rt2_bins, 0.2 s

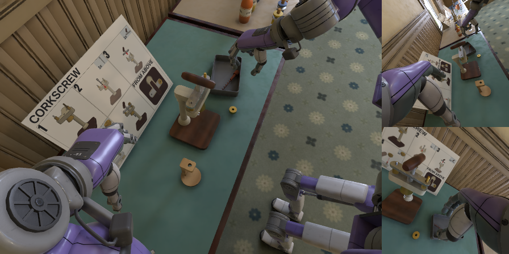R 470 -131 214, 0 0 -100, 100 -8 0, 39, tips 15 20 124, 24 74 125, 7 74 125, -10 40 66. L 545 290 329, 0 0 -100, -46 89 0, 96, tips 15 12 123, 24 -105 124, 6 -106 125, -10 -40 66. Camera 375 330 702, 25 -40 -88, -87 -48 -3

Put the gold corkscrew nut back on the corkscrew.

0 127 134 96 128 128 137 151 128 128 128 128 128 128 128 128 128 128 128 128 128 128 128 128 128 128 0 128 128 128 128 128 128 128 128 128 128 128 128
